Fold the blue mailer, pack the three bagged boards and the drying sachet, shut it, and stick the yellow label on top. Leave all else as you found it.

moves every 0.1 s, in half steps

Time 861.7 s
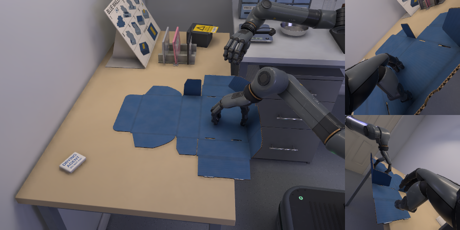C538 R560652527468584456449446434036t517520624i526573625m506573624r485574621e672624551 L545668455498600501593502464070t515496623i528410624m506409624r483409621e617634370

R547550517474498519500
R537554510476508517500
R528558503478514516500
R512564494485514511500
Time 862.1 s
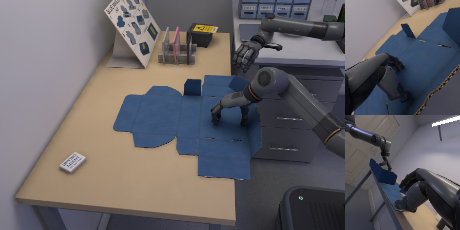C538 R569662529454569444455428447036t517520624i526573625m506573624r485574621e680632541 L545668455498600501593502464070t515496623i528410624m506408624r483409621e617634370

R495566489488510506500
R470550481
R451528475
R452510478
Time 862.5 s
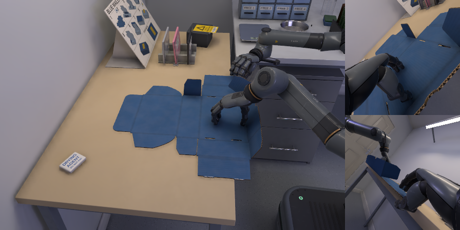C538 R564672525449564443456424453036t517520624i526573625m506573624r485574621e675636535 L545668455498600501593502464070t515496623i528410624m506409624r483409621e617634370

R463504483
R479500492
hold
hold
